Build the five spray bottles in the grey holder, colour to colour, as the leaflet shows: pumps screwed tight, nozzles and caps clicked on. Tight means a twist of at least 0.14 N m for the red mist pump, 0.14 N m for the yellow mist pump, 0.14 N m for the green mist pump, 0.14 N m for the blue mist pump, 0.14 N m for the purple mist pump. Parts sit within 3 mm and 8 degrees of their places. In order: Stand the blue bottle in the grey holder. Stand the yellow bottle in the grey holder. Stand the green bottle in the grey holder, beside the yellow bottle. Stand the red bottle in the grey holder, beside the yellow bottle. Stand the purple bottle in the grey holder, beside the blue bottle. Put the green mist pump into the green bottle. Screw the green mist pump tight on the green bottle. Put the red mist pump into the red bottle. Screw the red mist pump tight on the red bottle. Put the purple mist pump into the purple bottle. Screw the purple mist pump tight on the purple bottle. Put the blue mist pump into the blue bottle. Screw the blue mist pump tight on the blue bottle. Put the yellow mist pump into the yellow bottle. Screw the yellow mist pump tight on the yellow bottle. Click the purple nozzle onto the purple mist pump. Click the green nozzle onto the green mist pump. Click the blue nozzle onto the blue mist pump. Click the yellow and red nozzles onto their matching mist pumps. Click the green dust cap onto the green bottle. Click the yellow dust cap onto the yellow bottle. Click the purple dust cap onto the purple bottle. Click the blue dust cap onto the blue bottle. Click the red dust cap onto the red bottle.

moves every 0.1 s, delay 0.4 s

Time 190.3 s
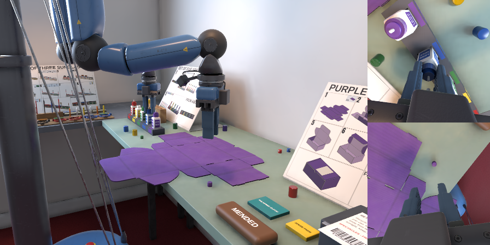C514 R518558445500600500462500408030e440503458 L462572588500600500405500533023e390503555

L500500500500506500500
L500500499500504500500
L500500499500503500500
hold
hold
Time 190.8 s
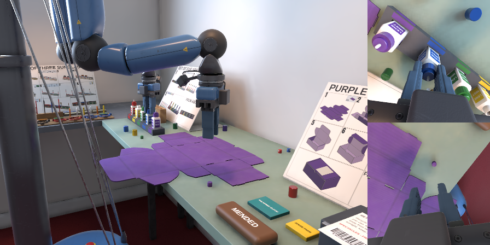C514 R518558445500600500462500408030e440503458 L462572588500600500419500559023e390503555

L500500500500501500516
hold
hold
hold
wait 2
L500490501
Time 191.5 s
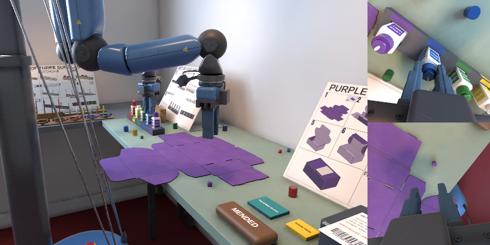C514 R518558445500600500462500408030e440503458 L462572588500600500421500561023e390503555

L499473503500498500500
L497469516500493500500
L495479537500486500500
L494490551499480500500
L494497555500476500500
